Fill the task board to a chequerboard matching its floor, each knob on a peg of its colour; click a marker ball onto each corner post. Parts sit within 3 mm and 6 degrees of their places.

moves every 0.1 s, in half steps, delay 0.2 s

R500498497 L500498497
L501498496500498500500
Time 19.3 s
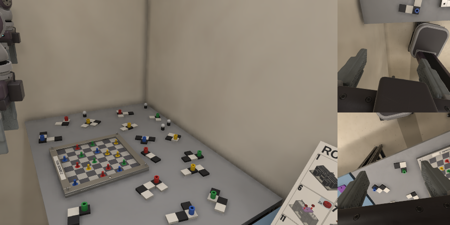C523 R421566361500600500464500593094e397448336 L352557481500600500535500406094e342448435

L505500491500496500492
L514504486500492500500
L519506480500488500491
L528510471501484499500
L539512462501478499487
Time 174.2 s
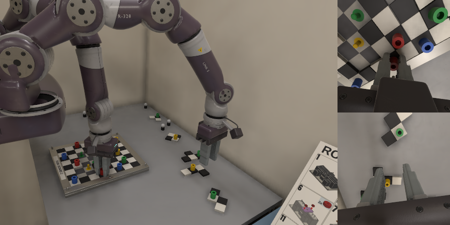C523 R541606412500600500428500431033e495498399 L455627416500600500598500479016e436503425

hold
hold
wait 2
L498492501
L499484503
L497474502
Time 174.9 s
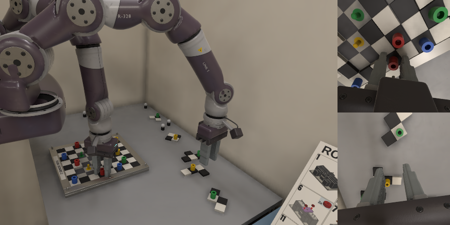C523 R541606412500600500428500431033e495498399 L455627416500600500598500479027e436503425

L497466502500502500507
L502458511
L506452524502504499500
L512458547504510499500
L515472571504514499500
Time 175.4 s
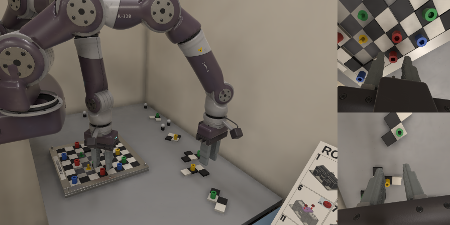C523 R541606412500600500428500431033e495498399 L455618418501600500598499478034e434494429

L522484586504518499500
L527492590506518498500
L526496591506518498500
L525498589506518498500
L527500590508518497500
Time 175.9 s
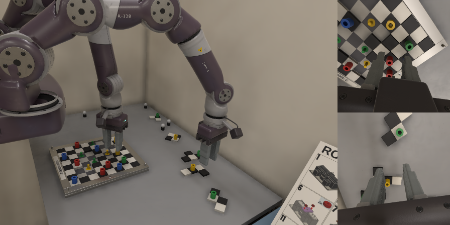C523 R541606412500600500428500431033e495498399 L462613439502600503593499464034e437490444

L530500593508518497500
L525500593507520496500
L522500593507520496500
L521500591507518496500
L523498590505518497500
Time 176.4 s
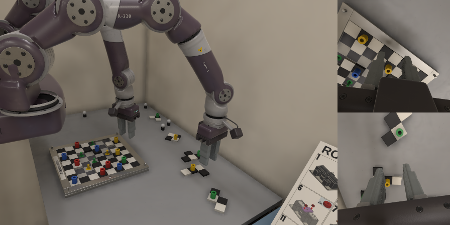C523 R541606412500600500428500431033e495498399 L469613462505600507586499449034e440491457

L526498591505518497500
L524498592507518496500
L525498589507518496500
L526500588507518496500
L526500588507518496500
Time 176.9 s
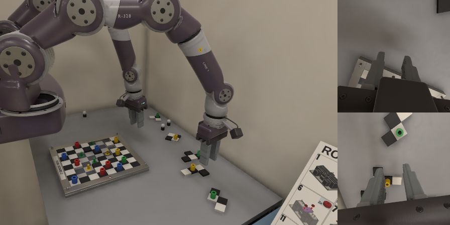C523 R541606412500600500428500431033e495498399 L477613489510599510574499433034e441494476

L527498590504518495500
L528496591504518495500
L526494591506518494500
L522496586506518494500
L522498581504518495500
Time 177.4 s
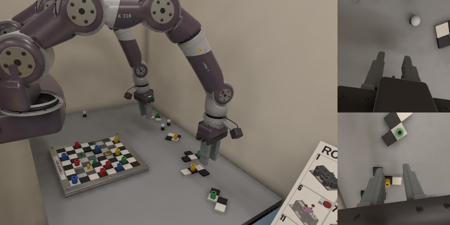C523 R541606412500600500428500431033e495497399 L485613513515598511561500421034e439499491

L520498575504516495500
L520500568504514495500
L521506565502512496500
L520508561502512496500
L515512552502510496500
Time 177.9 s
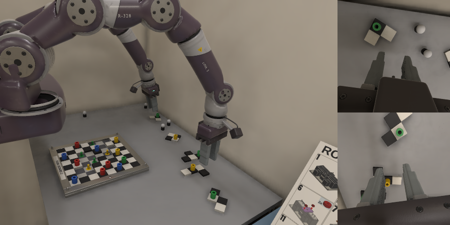C523 R541606412500600500428500431033e495497399 L491613535521597511548500412034e437509501

L510516541502508496500
L508520531502506496500
L507522522503504498500
L505522511502502499500
L501520504
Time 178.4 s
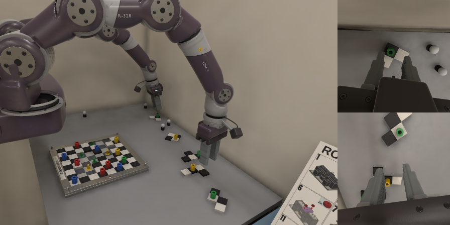C523 R541606412500600500428500431033e495497399 L495617547524596510541500409034e436522506

L498514501
L497508499
hold
hold
hold
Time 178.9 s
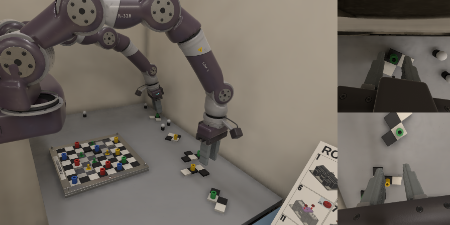C523 R541606412500600500428500431033e495497399 L496622548524596511540500409034e436526506

hold
hold
L498498497
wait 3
L496500498
L495504496
L495510496
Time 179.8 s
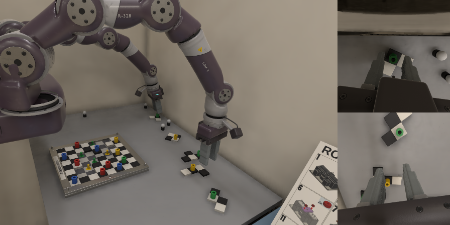C523 R541606412500600500428500431033e495497399 L496622548524596511540500409034e437526506

L495516496
L495518496
L496516498
L499512498
L499508498
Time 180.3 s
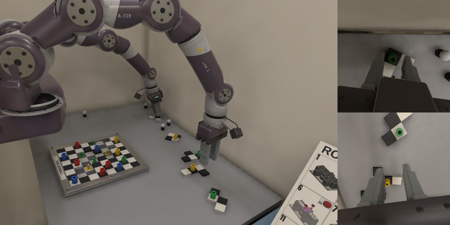C523 R541606412500600500428500431033e495497399 L495626547524596511540500409034e436530506

L497502499
hold
hold
L497498499502500499466
hold
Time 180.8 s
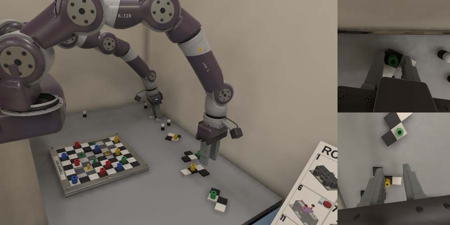C523 R541606412500600500428500431033e495497399 L495628547524596511540500409034e436531506

hold
hold
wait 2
L497490499
L499484498
L500474500
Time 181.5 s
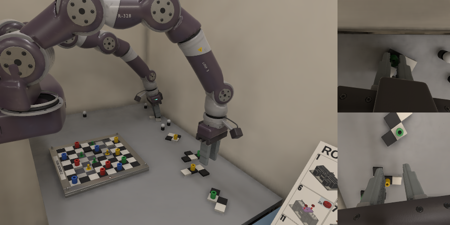C523 R541606412500600500428500431033e495497399 L495628547525596511540500409015e436531506

L499464498
L492454491498496501500
L484450479498490501500
L474450464500482500500
L464454449500474500500
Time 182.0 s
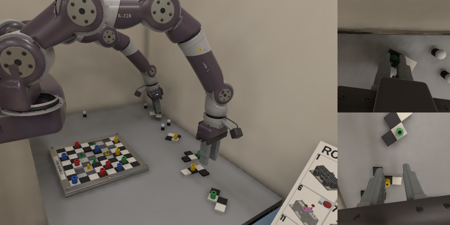C523 R541606412500600500428500431033e495497399 L495619546524596512543500410015e437518505

L458466439498468501500
L456480436498466501500
L457490435498464501500
L460496435498464501500
L461498437499464503500
